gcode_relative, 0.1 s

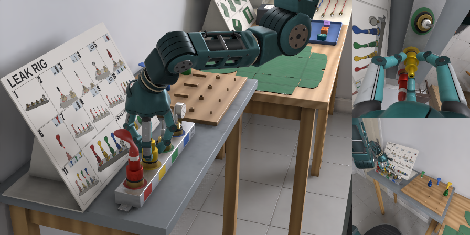R 439 191 55, 0 1 -100, -90 44 0, 27, tips 0 -21 152, 18 11 151, -20 11 152. Base. Camera 262 1167 605, 11 -90 -43, -99 -12 0

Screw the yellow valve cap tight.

G91 G1 X-0.8 Y0.6 Z-0.2 A-0.2 B0.3 C-7.6 S11.9
